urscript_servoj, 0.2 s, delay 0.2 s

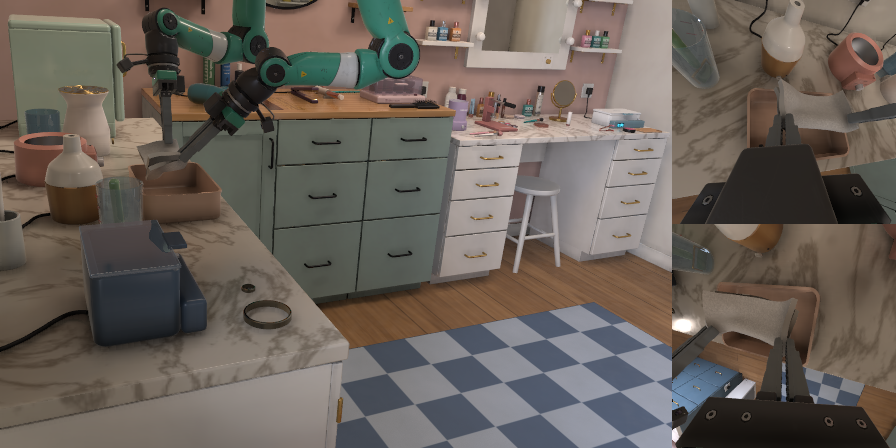R joints -16 -7 115 -161 98 26, 237 -50 1024, 6 35 -93, -9 -93 -36, 4. L joints -16 -32 121 12 -48 13, 244 91 1027, 60 -33 -73, -9 -93 35, 4. Torso joints 599. Base. Camera 602 1260 1349, -49 -80 -35, -86 50 7
servoj([-0.2766, -0.1174, 1.9984, -2.8081, 1.7098, 0.4514]) # right
rq_move(242) # right
servoj([-0.2809, -0.5596, 2.1186, 0.2046, -0.8311, 0.2299]) # left
rq_move(243) # left
set_torso([0.599])
set_base([0.000, 0.000, 0.0000])

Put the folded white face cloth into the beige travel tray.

servoj([-0.3039, -0.1020, 1.9783, -2.8044, 1.7000, 0.4694]) # right
rq_move(255) # right
servoj([-0.2320, -0.5649, 2.1192, 0.2245, -0.8367, 0.1770]) # left
rq_move(255) # left
set_base([0.000, 0.000, -0.0001])
